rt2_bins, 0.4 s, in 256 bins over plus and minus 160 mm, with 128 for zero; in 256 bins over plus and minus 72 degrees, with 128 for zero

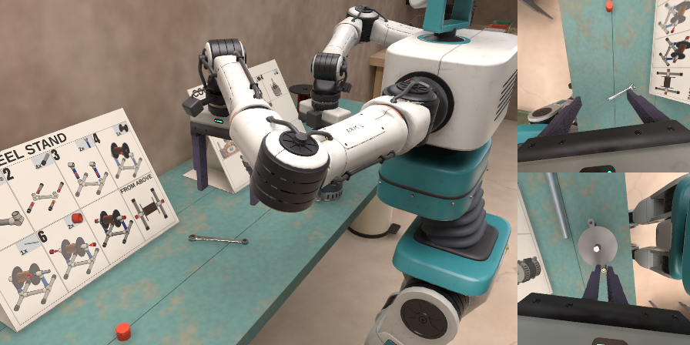R 301 49 99, 0 0 -100, -96 27 0, 15. L 330 381 178, 0 0 -100, 99 13 0, 108. Base. Camera -172 991 618, 51 -73 -45, -82 -58 0

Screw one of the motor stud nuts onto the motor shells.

0 128 128 128 128 128 129 238 128 128 128 128 128 128 39 128 128 128
